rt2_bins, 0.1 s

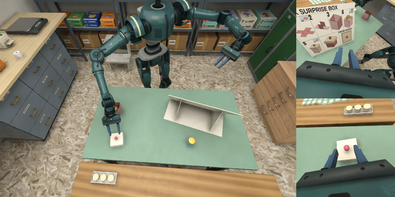R 505 -663 936, 66 -26 -70, -36 -93 0, 49. L 563 117 1168, 1 -77 -64, -100 -1 -1, 20. Base. Camera 882 -616 1805, -47 28 -84, 54 84 -3

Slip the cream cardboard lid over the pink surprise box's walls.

0 128 128 127 128 128 128 141 128 128 128 128 128 128 208 128 128 128
